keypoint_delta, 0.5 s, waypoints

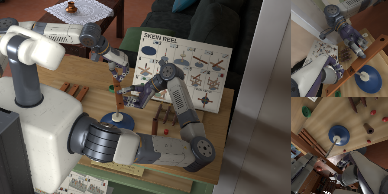R -42 982 1186, -100 6 -6, 6 100 -1, 10, tips 15 30 125, 22 56 126, 6 55 125, -10 43 56, -22 42 51. L -56 967 1283, 0 100 7, -100 0 -7, 0, tips 16 -46 122, 24 -54 125, 7 -53 124, -10 -40 60, -21 -40 54. Base. Camera 1928, 4 64 77, 100 -6 0

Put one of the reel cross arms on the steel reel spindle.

R500490499500511500498491500t503531488i496478489m499493497r500500500l500500500 L494493499451500497550500504t499532502i500475499m500474501r500500505l500501504 B500500500
